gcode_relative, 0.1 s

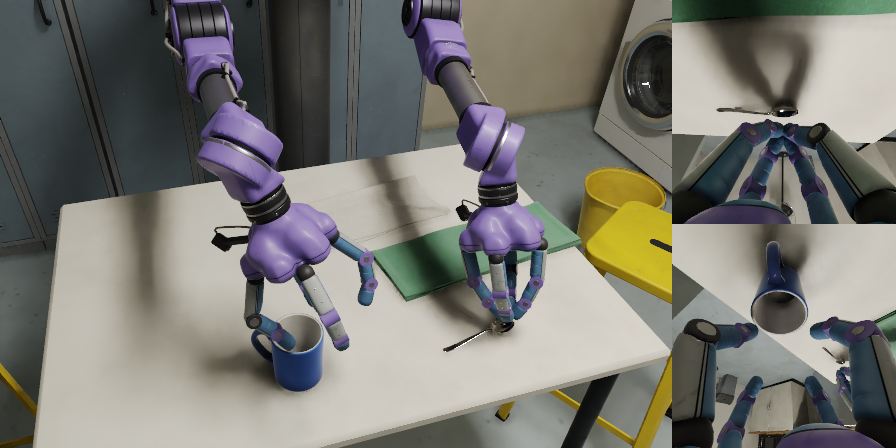R 834 -214 143, 28 31 -91, -10 95 29, 103, tips 0 -61 179, 61 0 179, 0 61 179, -61 0 178. L 838 101 57, 44 2 -90, -67 67 -31, 2, tips 0 10 180, 12 0 180, 1 -11 180, -11 -1 180. Camera 1371 -391 769, -73 26 -63, 33 94 1

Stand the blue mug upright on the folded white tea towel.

T1 G91 G1 X-6.4 Y-10.3 Z0.7 A1.3 B-1.0 C-0.1 S103.8
T2 G91 G1 X0.1 Y-0.1 Z0.0 A0.0 B0.0 C0.0 S0.0
